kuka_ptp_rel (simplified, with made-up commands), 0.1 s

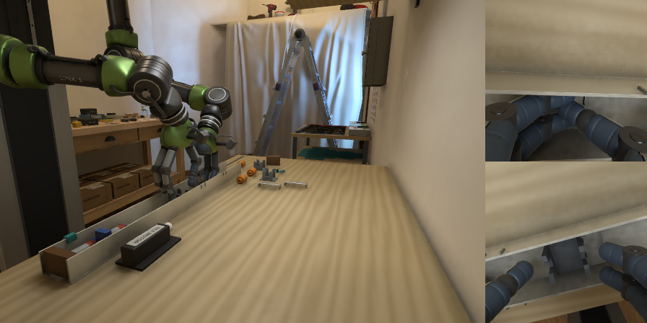R joints -28 0 84 34 -63 117, 418 16 53, -1 -3 -100, -16 -99 3, 56, tips 0 -37 146, 12 36 147, -12 36 146. L joints 2 -4 80 47 -81 78, 413 136 16, 1 -11 -99, 1 -99 11, 0, tips 0 2 142, 12 -1 144, -12 1 144. Torso joints 826. Base. Camera 781 -494 246, -37 90 -22, 93 38 0

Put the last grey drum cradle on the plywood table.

R: PTP_REL {A1 0.01, A2 0.30, A3 -1.46, A4 0.38, A5 0.94, A6 -0.77}
R: GRIP(56.5)
L: GRIP(0.5)
